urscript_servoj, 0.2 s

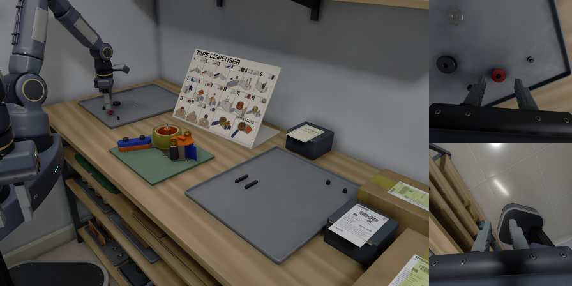R joints -67 17 -104 103 0 69 34, 336 -399 231, 0 0 -100, -94 -34 0, 30. L joints 57 13 -5 111 -13 39 -44, 221 529 53, 0 0 -100, 14 -99 0, 48. Torso joints 481. Base. Camera 664 -846 607, 0 88 -47, 100 0 0
servoj([-1.1658, 0.2903, -1.8125, 1.8008, 0.0029, 1.1980, 0.5957]) # right
rq_move(186) # right
servoj([0.9971, 0.2273, -0.0839, 1.9406, -0.2294, 0.6802, -0.7762]) # left
rq_move(143) # left
set_torso([0.481])
set_base([0.000, 0.000, 0.0000])

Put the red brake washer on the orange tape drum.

servoj([1.0025, 0.2465, -0.0871, 1.9412, -0.2297, 0.6584, -0.7803]) # left
rq_move(140) # left
set_base([0.000, 0.000, -0.0003])
